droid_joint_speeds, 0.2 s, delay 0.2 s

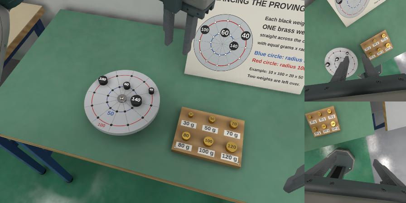R joints 128 46 -95 113 -58 100 -111, 477 -231 305, 0 0 -100, 0 -100 0, 128. L joints 125 28 -110 80 -60 93 -133, 649 188 291, 0 0 -100, 0 -100 0, 44. Torso joints 645. Base. Camera 260 -47 721, 42 35 -84, 62 -79 -2

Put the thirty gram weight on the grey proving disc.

[0.00, 0.00, 0.00, 0.00, 0.00, 0.00, 0.00, 0.00, -0.23, -0.12, -0.10, 0.24, -0.16, -0.38, 0.29, 0.75, 0.001, 0.000, 0.000, 0.00]
